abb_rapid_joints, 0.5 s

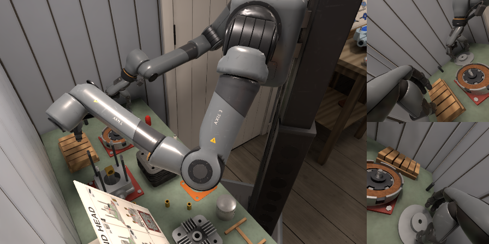R joints 27 25 -54 93 15 -57 37, 564 -4 50, 1 0 -100, 89 45 1, 58, tips 17 10 124, 27 84 125, 6 84 125, -13 40 67. L joints 6 37 -3 110 60 -68 -29, 562 274 159, 13 -8 -99, -71 69 -15, 30, tips 17 -24 123, 26 -70 125, 6 -70 124, -13 -40 67. Torso joints 745. Base. Camera 69 783 743, 20 -72 -66, -97 -25 -2
T_ROB_R: MoveAbsJ [27.0,24.6,-53.8,92.8,14.6,-56.6,36.5], vmax, fine, tool0;
T_ROB_R: g_MoveTo 57.8;
T_ROB_R: Set_thumb [16.8,9.5,123.6];
T_ROB_R: Set_index [26.9,83.6,124.7];
T_ROB_R: Set_middle [5.6,83.9,124.7];
T_ROB_R: Set_ring [-13.1,40.3,67.1];
T_ROB_L: MoveAbsJ [6.0,37.4,-2.7,109.8,59.7,-67.9,-28.7], vmax, fine, tool0;
T_ROB_L: g_MoveTo 29.8;
T_ROB_L: Set_thumb [16.5,-23.8,123.2];
T_ROB_L: Set_index [25.6,-70.2,124.7];
T_ROB_L: Set_middle [5.6,-70.0,124.4];
T_ROB_L: Set_ring [-13.1,-39.8,66.6];
Set_torso [745.2];
Set_base [0.0,0.0,0.0];

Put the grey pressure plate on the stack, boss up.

T_ROB_R: MoveAbsJ [27.4,24.2,-53.8,91.5,15.3,-56.2,36.2], vmax, fine, tool0;
T_ROB_R: g_MoveTo 57.4;
T_ROB_R: Set_thumb [16.1,9.7,123.6];
T_ROB_R: Set_index [27.1,83.4,124.7];
T_ROB_R: Set_middle [5.6,84.6,124.7];
T_ROB_R: Set_ring [-13.1,40.2,67.1];
T_ROB_L: MoveAbsJ [6.0,36.7,-1.7,108.9,59.6,-67.3,-26.5], vmax, fine, tool0;
T_ROB_L: g_MoveTo 29.9;
T_ROB_L: Set_thumb [16.6,-23.7,123.2];
T_ROB_L: Set_index [25.4,-70.3,124.7];
T_ROB_L: Set_ring [-13.6,-39.7,66.7];
